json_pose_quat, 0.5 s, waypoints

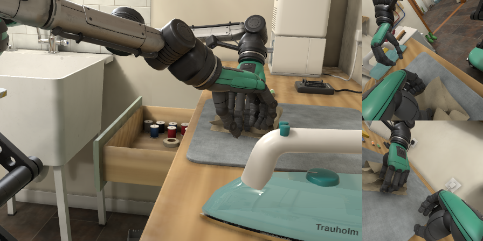R 628 -29 247, 27 19 -94, 76 55 33, 26, tips 15 26 125, 21 67 125, 4 67 125, -12 68 122, -27 70 109. L 614 143 197, 2 -4 -100, 17 99 -4, 47, tips 14 -17 124, 21 -79 126, 4 -79 125, -13 -78 122, -27 -81 109. Camera 607 -720 471, -13 94 -31, 99 15 3
{"right": {"position": [0.628, -0.029, 0.247], "rotation": [0.080, 0.448, 0.878, 0.150], "gripper": 0.026, "thumb": [0.015, 0.026, 0.125], "index": [0.021, 0.067, 0.125], "middle": [0.004, 0.067, 0.125], "ring": [-0.012, 0.068, 0.122], "little": [-0.027, 0.070, 0.109]}, "left": {"position": [0.614, 0.143, 0.197], "rotation": [0.011, 0.083, 0.996, -0.020], "gripper": 0.047, "thumb": [0.014, -0.017, 0.124], "index": [0.021, -0.079, 0.126], "middle": [0.004, -0.079, 0.125], "ring": [-0.013, -0.078, 0.122], "little": [-0.027, -0.081, 0.109]}}

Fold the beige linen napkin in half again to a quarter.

{"right": {"thumb": [0.015, 0.027, 0.125], "index": [0.021, 0.067, 0.126], "ring": [-0.012, 0.067, 0.121], "little": [-0.027, 0.069, 0.109]}, "left": {"position": [0.620, 0.151, 0.199], "rotation": [0.000, 0.080, 0.990, -0.115], "gripper": 0.045, "thumb": [0.015, -0.019, 0.125]}}
